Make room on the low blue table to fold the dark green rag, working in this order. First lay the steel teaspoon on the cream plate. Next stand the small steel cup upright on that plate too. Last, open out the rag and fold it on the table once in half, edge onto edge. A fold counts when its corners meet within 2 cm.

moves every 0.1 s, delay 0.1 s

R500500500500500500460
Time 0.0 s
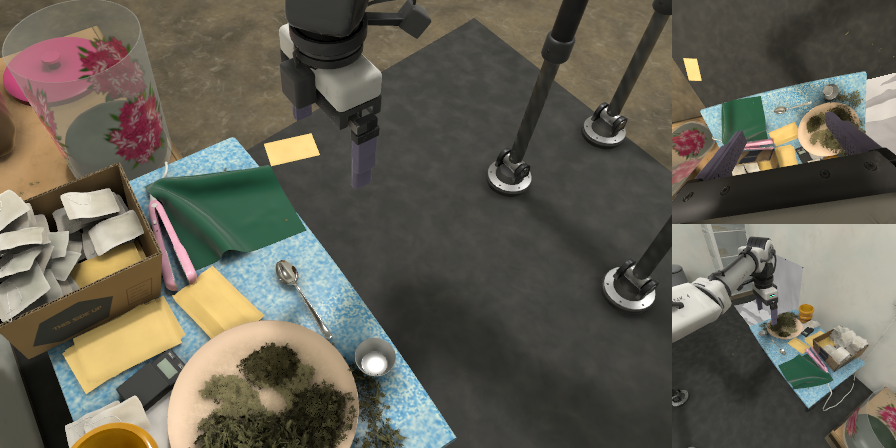C553 R500619365500600500553500415110e538566446

R499501499500497500460
R498502498500493500460
R498503497500489500460
R497503496500485500460
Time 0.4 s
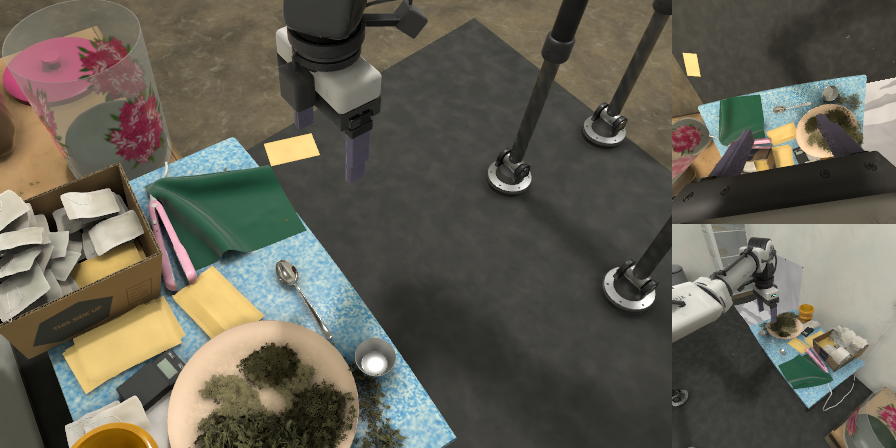C553 R500620364501600500560500420073e537565446

R496504496500483500460
R495504496500482500460
R495504495500482500468
R495504495500482500500
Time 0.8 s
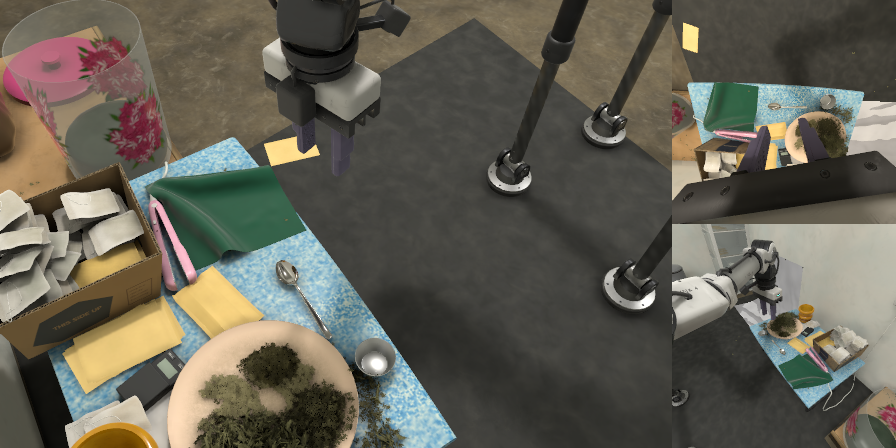C553 R498621362501600500579500438026e533562445

R496505495500482500500
R496504496500481500500
R496504496500481500500e490490498
R496504495500482500500e490490498
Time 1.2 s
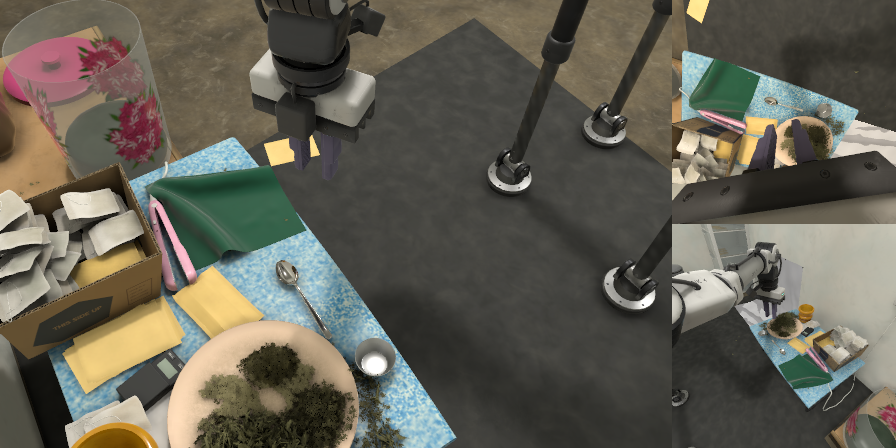C553 R496623360501600501592500462022e529559444

R495504495499482500500e491491497
R495504496500482500500
R496504495500482500500
R496505495500482500500
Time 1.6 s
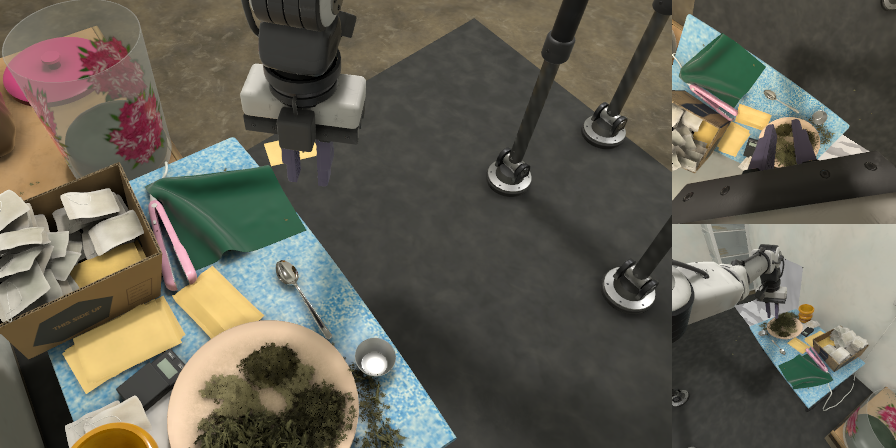C553 R494625358501600501599499488022e526555442

R495504495499482500500
R495504495500482501500
R496504495500482501500
R496504496500482500500
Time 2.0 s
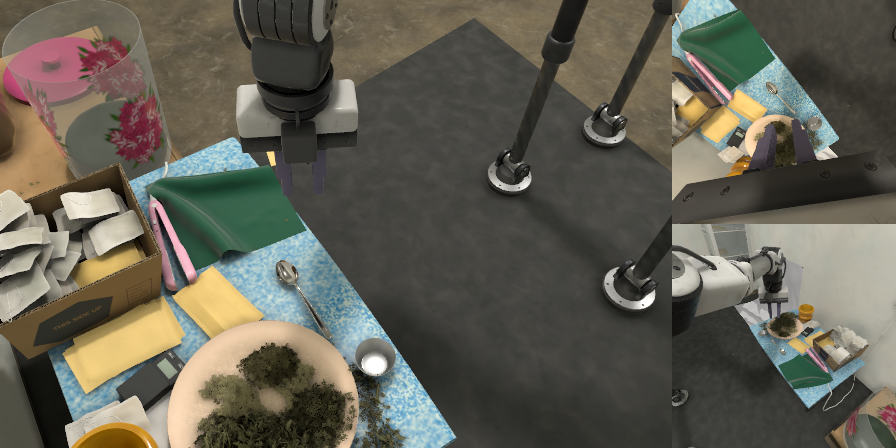C553 R492627356500600500599500514022e523553440

R496504496500482500500
R496505495500482500500
R496505495500482500500
R495504496500483500500e493492494
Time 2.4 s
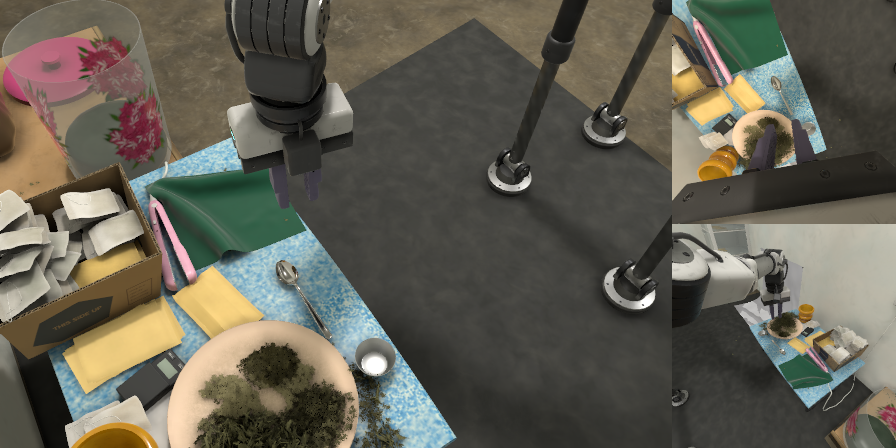C553 R491629354500600500592500540022e521551437

R496503496500485500500
R497502497500489500500
R499501498500493500500
hold
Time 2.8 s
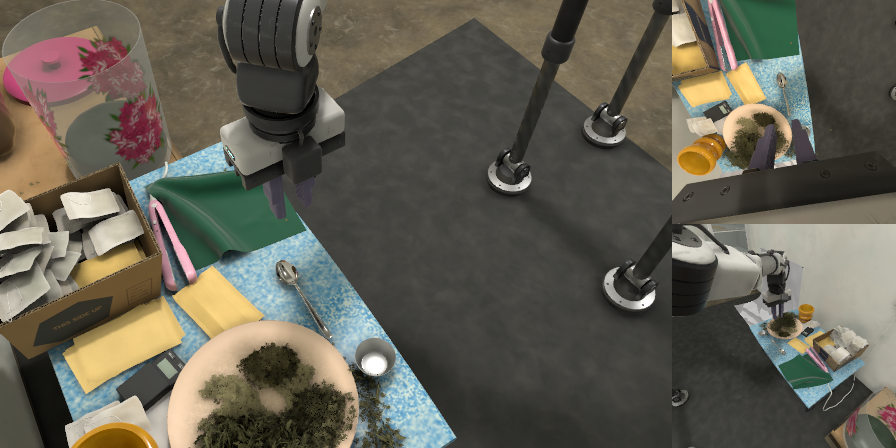C553 R489630353500600500584500555022e519548435

hold
R500501500
R500505500e500504501
R500512500e500511501
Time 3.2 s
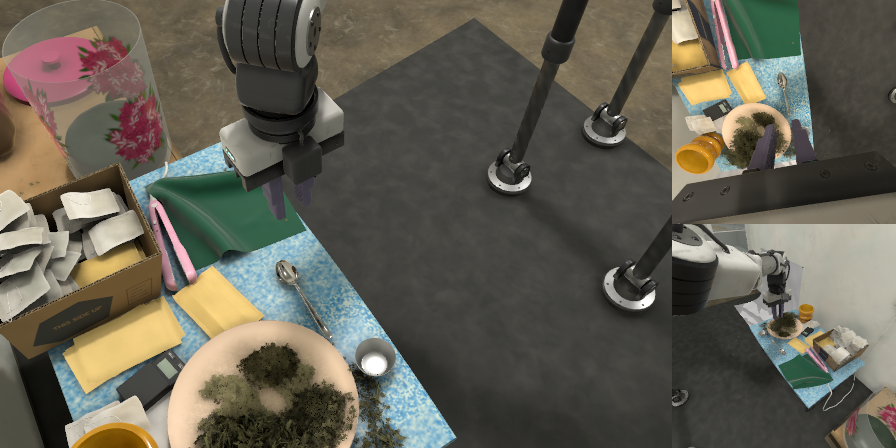C553 R489631353500600500583500555022e519549435

R500519500e500519501
R500524500e501523501
R500528500e502525499
R500524500e501522500
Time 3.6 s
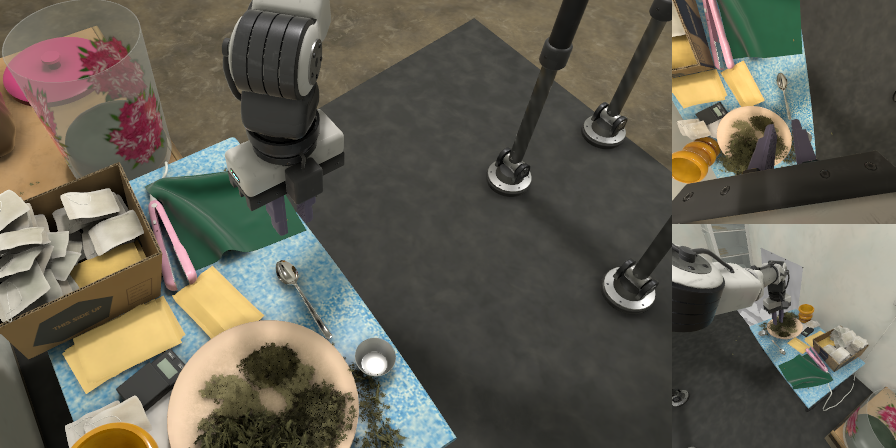C553 R489641353500600500584500555022e519558435

R500522500e500521500
R500521500e500521501
R500522500e500522501
R500521500e500522501
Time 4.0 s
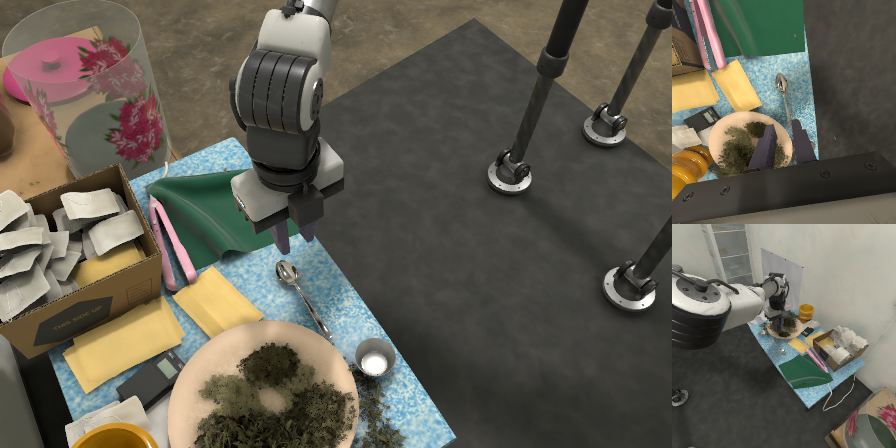C553 R489650353500600500584500555022e519567435

R500521500e500522501
R500521500e500522501
R500519500e500521501
R500513500e499516502
